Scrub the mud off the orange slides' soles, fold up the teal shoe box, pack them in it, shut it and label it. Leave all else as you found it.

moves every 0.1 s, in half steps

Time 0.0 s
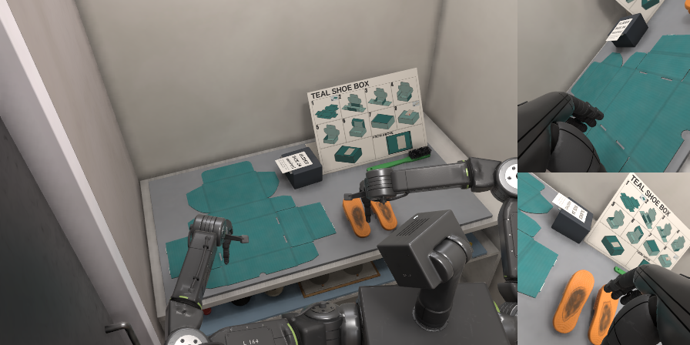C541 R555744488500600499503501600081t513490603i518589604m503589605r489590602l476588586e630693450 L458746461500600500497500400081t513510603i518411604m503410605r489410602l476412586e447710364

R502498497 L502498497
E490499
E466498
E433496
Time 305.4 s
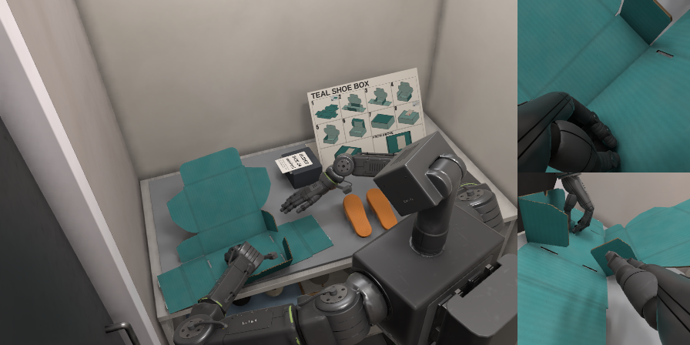C541 R516784521485596477402482489025t547587563i522620581m503629586r485622582l467603572e616741512 L464789476498600505540506408005t512470605i518452606m503452606r490452603l477450592e449731382

R449520577520502506500
R445522570517502506500
R445522556515502505500 Lt501499500
R449520539514502506500
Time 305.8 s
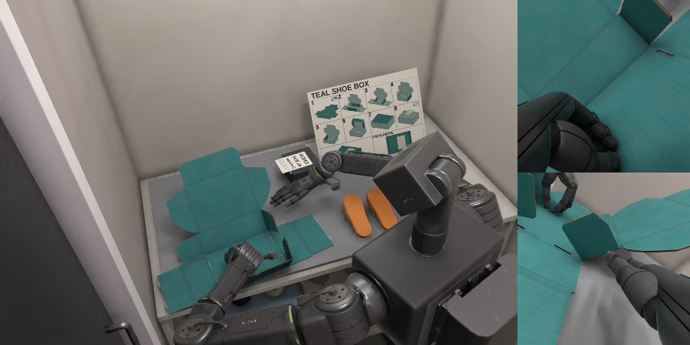C541 R508788533482597486403480488025t547587563i522620581m503629586r485622582l467603572e605742512 L464789476498600505540505408005t512470604i518452606m503452606r490452603l477450592e449731382

R450516519514502506500e451500494
R449516501514502506500
R444516484511500506500 Lt501498500
R442518472510500505500
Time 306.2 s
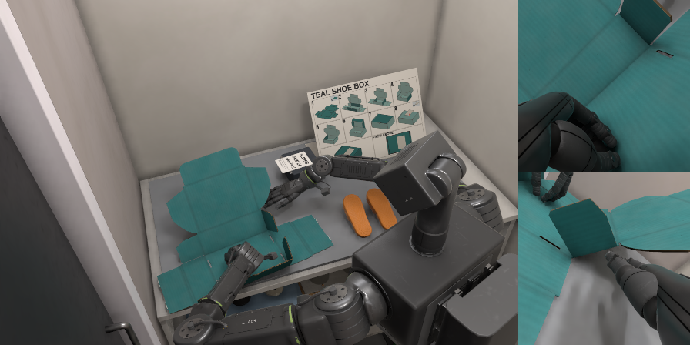C541 R499790533479597492403478487025t547587563i522620581m503629586r485622582l467603572e597743511 L464789476498600505540506408005t513469605i518452606m503452606r490452603l477450592e449730382

R445514469508498506500
R454512471507498505500
R470506476504496504500
R487498480501494504500
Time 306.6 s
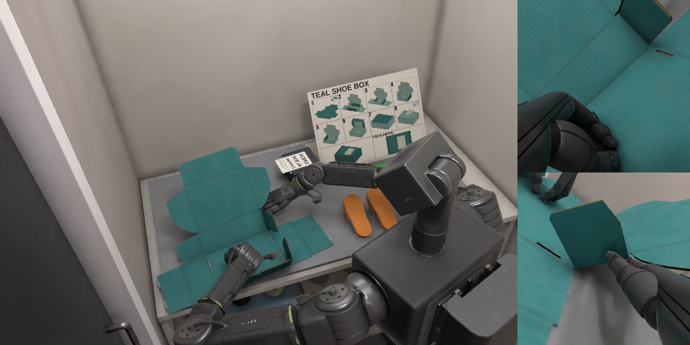C541 R492792528477597495404476484025t547587563i522620581m503629586r485622582l467603572e592745509 L464789476498600505540505408005t513469605i518452606m503452606r490452603l477450592e449730382

R501490483501492504500
R506484483501488504500
R509482483500486503500
R506484483498486504500
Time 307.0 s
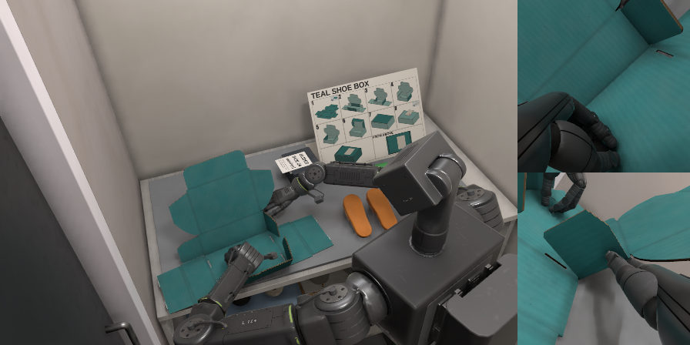C541 R493790526475597494406474478025t547587563i522620582m503629586r485622582l467603572e593745509 L464789476498600505540505408005t513469605i518452606m503452606r490452603l477450592e449730382

R506488486498488504500
R505492487498488504500
R506494486499488501500
R508494485500490500500
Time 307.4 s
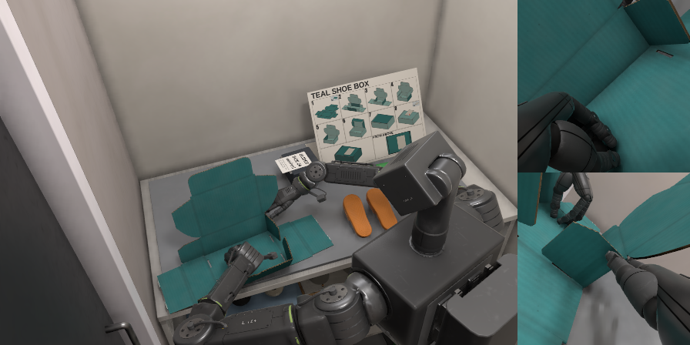C541 R493788523474596492408472472025t547587563i522620582m503629586r485622582l467603572e594745509 L464789476498600505540505408005t513469605i518452606m503452606r490452603l477450592e449730382

R509496483500492500500
R508496485500494500500
R506498489i501500499
R503498492
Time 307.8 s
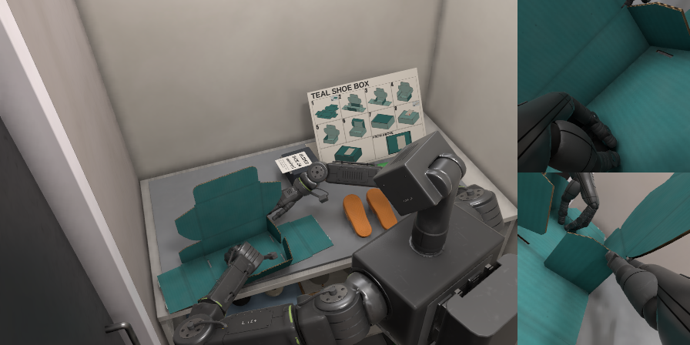C541 R495788521474596491409473469025t547587563i522620582m503629586r485622582l467603572e595745509 L464789476498600505540505408005t513469605i518452606m503452606r490452603l477450592e449730382

R502500496500498500500i502501499
Ri502500501
Ri502500501
Ri502500500
R500500500i503501499 Lt501498499
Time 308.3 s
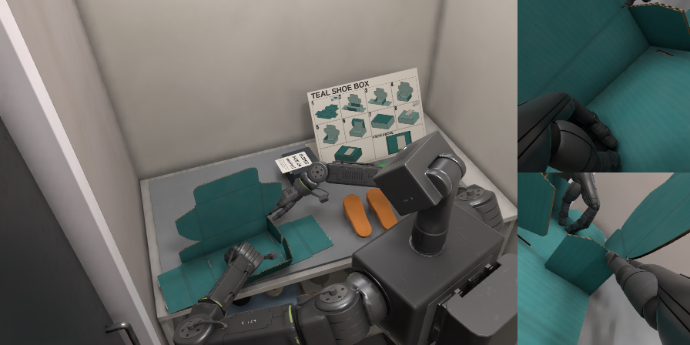C541 R495788521474596491409472469025t547587563i522621581m503629586r485622582l467603572e595746509 L464789476498600505540505408005t513469605i518452606m503452606r490452603l477450592e449730382

R500502508500500500500
R499502517501502499500
R499504523501504499500i502500500
R500502527502506496500i499500500
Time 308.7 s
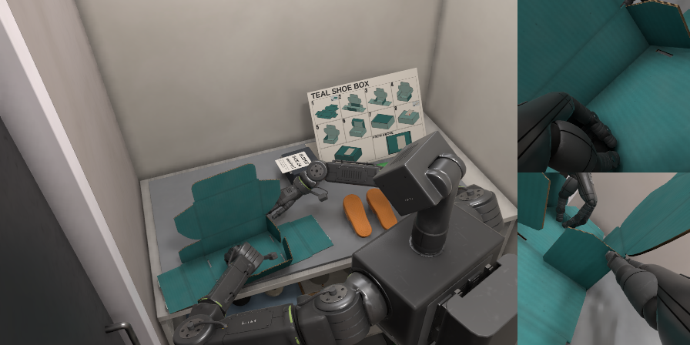C541 R494788523474596491409473470026t547587563i524622580m503629586r485622582l467603572e594745509 L464790476498600505540505408005t513469604i518452606m503452606r490452603l477450592e449730382

R509500530502506496500
R521496532502508493500
R537492531502510493500e532482517
R550490527503512492500 Lt500498501
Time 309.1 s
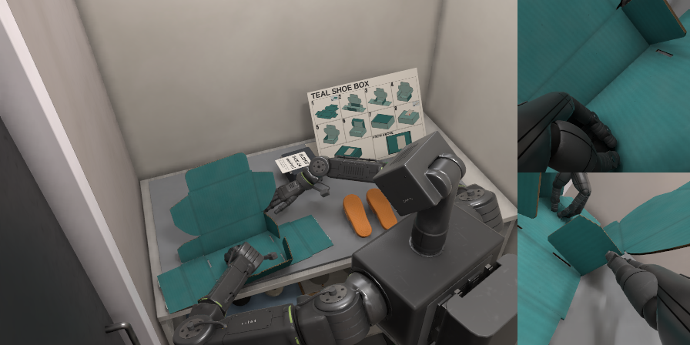C541 R498787528478597494406477474026t547587563i523622580m503629586r485622582l467603572e596744510 L464790476498600505540505408005t513469604i518452606m503452606r490452603l477450592e449730382

R560486515503514489500
R568482506502514487500
R572476496502514487500
R574472489502514487500
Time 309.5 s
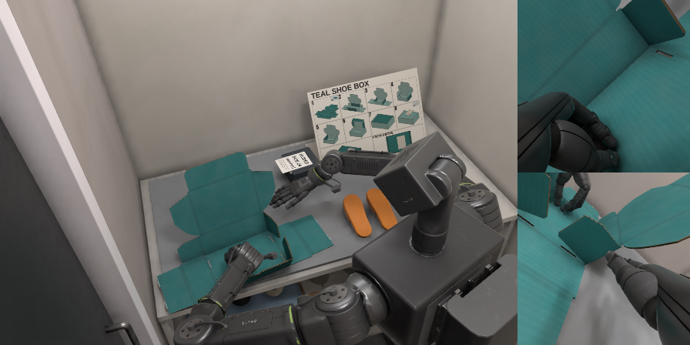C541 R510784530484599497403483482026t547587563i523622580m503629586r485622582l467603572e607740513 L464789476498600505540506408004t512469605i518452606m503452606r490452603l477450592e449731382

R567472484502512487500 Lt501499499
R556476484500510489500
R536484489
hold
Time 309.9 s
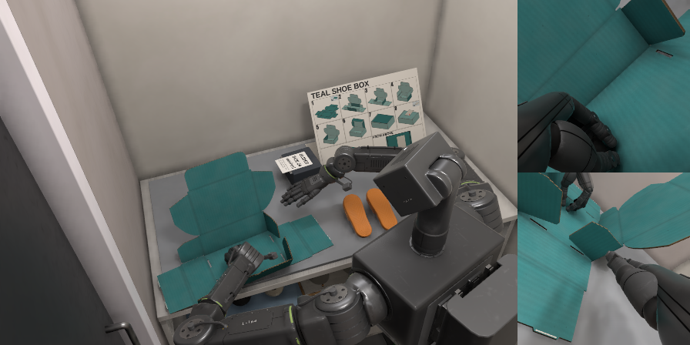C541 R519780527489599499402489487026t547587563i523622580m503629586r485622582l467603572e617736514 L464789476498600505540505408004t512469604i518452606m503452606r490452603l477450592e449731382

hold
R500500500499500499500
R500500500
hold
R509498492499502499500 L500504497501500501500t501505500i500494499m500495499r500495500l500495500
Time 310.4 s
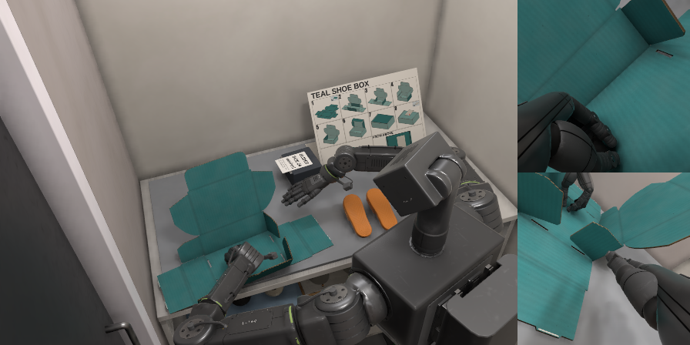C541 R519780527489599498401489487026t547587563i523622580m503629586r485622582l467603572e618736514 L464789476498600505540505408005t512469604i518452606m503452606r490452603l477449592e449731382

R525494480500504497500 L499488493504500502500t501512501i500489500m500489500r500490500l499490500
R547488462500508494500 L499466487507500502500t501520500i500484500m500485500r500485500l500489501
R567482446500512492500 L501440480510500505500t500525500i500485500m500486500l500487500
R582480432502516490500 L504428475511500506500t499512500m500491500r500490500l500490500e493466466
